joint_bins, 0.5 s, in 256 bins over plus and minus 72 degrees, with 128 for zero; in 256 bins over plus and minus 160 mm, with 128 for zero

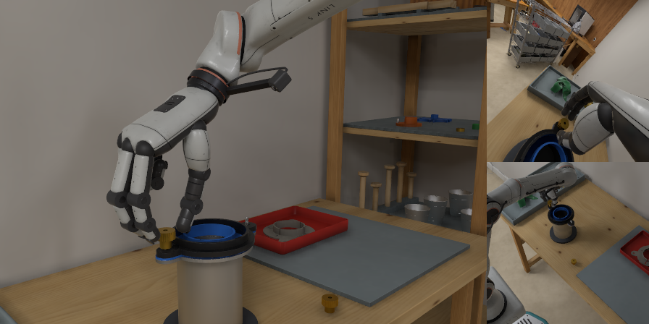R joints -9 20 92 20 79 -120, 593 228 195, 2 4 -100, 2 100 4, 35, tips 21 38 176, 34 94 178, 9 94 178, -14 57 94, -30 55 84. Torso joints 505. Base. Camera 27 574 404, 74 -64 -18, -65 -76 0

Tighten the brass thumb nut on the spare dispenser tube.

125 148 98 98 175 79 42 128 133 128 128 122 128 128 121 129 128 128 128 128 128 128 128 128 128 128
